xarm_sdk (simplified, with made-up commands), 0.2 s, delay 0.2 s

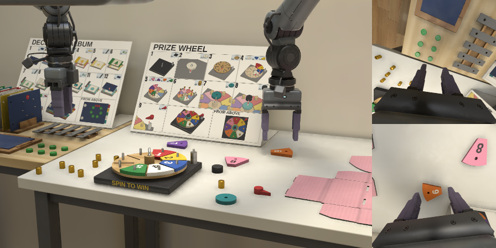R 545 -244 55, -1 0 -100, -34 94 0, 68. L 379 321 109, 0 0 -100, 99 17 0, 38. Base. Camera -765 -542 421, 89 39 -24, 40 -92 -1
right.set_servo_cartesian([545.1, -244.2, 55.2, -180.0, -0.4, -160.1])
right.set_gripper_position(615)
left.set_servo_cartesian([379.4, 321.3, 108.9, 179.9, -0.1, 99.8])
left.set_gripper_position(347)
base.move(0.0, 0.0, 0.0)

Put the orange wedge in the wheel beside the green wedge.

right.set_servo_cartesian([554.1, -248.5, 42.3, -180.0, 0.1, -161.5])
left.set_servo_cartesian([379.4, 321.5, 108.9, 179.9, -0.1, 99.7])
base.move(-0.1, 0.1, 0.0)
